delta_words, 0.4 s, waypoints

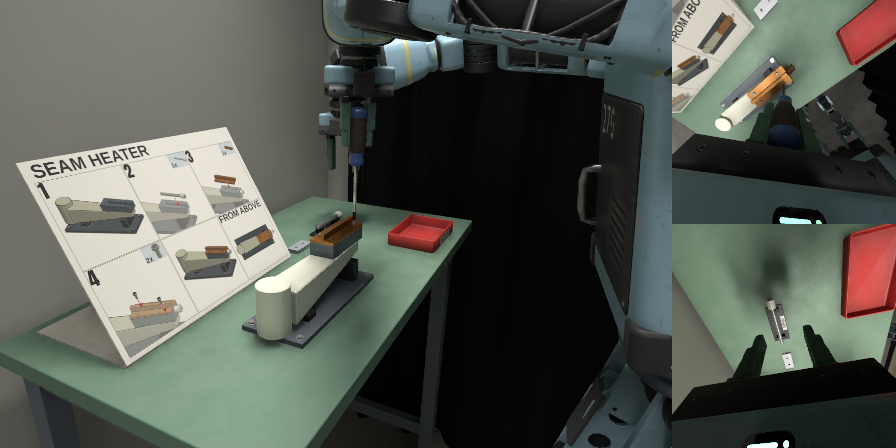R 21 229 1084, 1 100 0, 89 -1 -46, 52. L 38 123 805, -1 100 1, 98 1 19, 29. Base. Camera 1239, 0 33 94, 100 -1 0

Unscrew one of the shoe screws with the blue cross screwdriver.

R right 0 L left 2 tipnear 1 cw 52 close 29
